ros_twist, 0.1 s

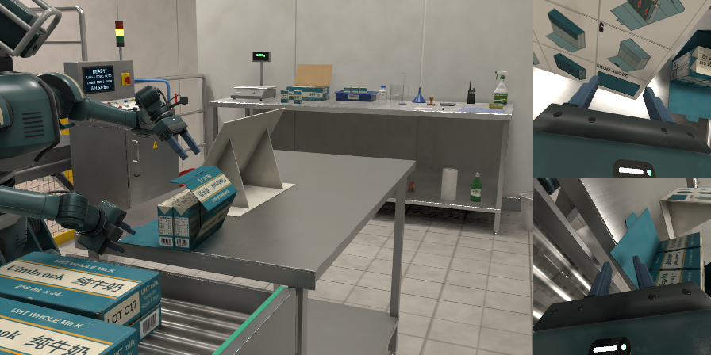R 428 -219 16, 20 79 -57, 40 47 79, 38. L 488 169 158, 63 -11 -77, -17 -99 0, 78. Base. Camera 945 -1456 471, -13 96 -23, 99 14 0

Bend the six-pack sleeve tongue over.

right_twist: {linear: {x: 0.011, y: 0.042, z: -0.026}, angular: {x: 0.00, y: 0.00, z: 0.00}}
right_gripper: {position: 0.038}
left_twist: {linear: {x: 0.000, y: 0.000, z: 0.000}, angular: {x: 0.00, y: 0.00, z: 0.00}}
left_gripper: {position: 0.078}
cmd_vel: {linear: {x: 0.000, y: 0.000}, angular: {z: 0.00}}
